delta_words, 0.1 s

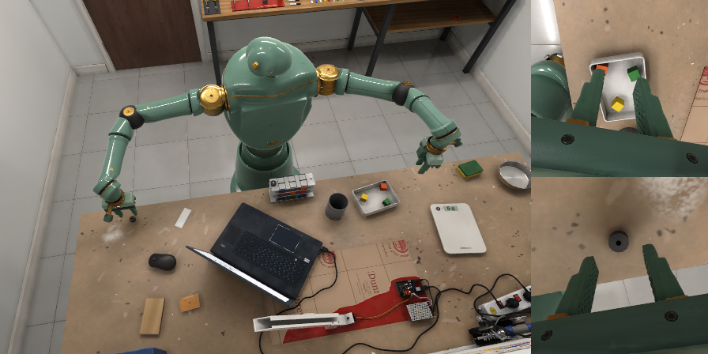R -559 1213 580, 0 100 0, -99 0 -16, 47. L 603 1056 703, 0 100 0, -5 0 -100, 31. Base. Camera 2036, 0 85 53, 100 0 0

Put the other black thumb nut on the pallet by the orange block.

R down 12 near 1 L right 0 B500500500
